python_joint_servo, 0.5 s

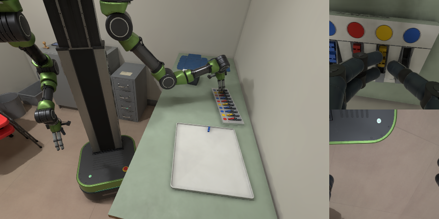R joints -4 -46 121 0 -105 -2, 116 -214 652, 15 3 -99, 98 9 15, 126, tips 0 -75 146, 12 74 147, -12 74 147. L joints 86 33 77 -36 -86 -103, 67 869 872, 7 25 -96, -96 29 0, 7, tips 0 13 146, 12 -10 147, -12 -12 146. Torso joints 557. Base. Camera 960 204 1476, -76 22 -62, 25 97 3
right.servo_j([-0.062, -0.811, 2.104, 0.002, -1.841, -0.036])
right.gripper.move(0.126)
right.move_thumb(0.000, -0.075, 0.146)
right.move_index(0.012, 0.074, 0.147)
right.move_middle(-0.012, 0.074, 0.147)
left.servo_j([1.504, 0.578, 1.346, -0.623, -1.503, -1.794])
left.gripper.move(0.007)
left.move_thumb(0.000, 0.013, 0.146)
left.move_index(0.012, -0.010, 0.147)
left.move_middle(-0.012, -0.012, 0.146)
torso.move(0.557)
base.move(0.000, 0.000, 0.000)

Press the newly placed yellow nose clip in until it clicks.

right.servo_j([-0.074, -0.811, 2.105, 0.007, -1.841, -0.024])
left.servo_j([1.505, 0.565, 1.297, -0.626, -1.454, -1.758])
left.gripper.move(0.000)
left.move_thumb(0.000, 0.004, 0.144)
left.move_index(0.012, -0.003, 0.146)
left.move_middle(-0.012, -0.005, 0.146)
